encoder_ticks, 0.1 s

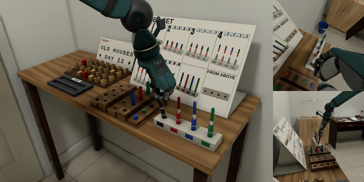R joints 22 40 85 42 61, 636 -197 924, 11 53 -84, 20 -84 -50, 5, tips 13 36 122, 25 58 125, 5 54 123. Torso joints 605. Camera 322 -692 1257, 39 78 -48, 88 -48 -7
2303,2499,3019,2522,2748,5,13,36,122,25,58,125,5,54,123,605

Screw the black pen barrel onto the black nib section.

2302,2512,2998,2551,2753,0,17,46,119,23,50,123,6,52,122,605
